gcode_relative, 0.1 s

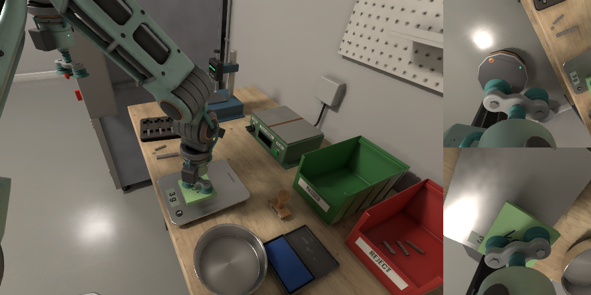R 429 -360 66, 0 0 -100, 0 -100 0, 0. L 456 -45 290, 0 0 -100, 0 -100 0, 40. Camera 84 -516 501, 75 22 -63, 32 -95 5

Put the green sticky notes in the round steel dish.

T1 G91 G1 X-1.5 Y-1.7 Z2.8
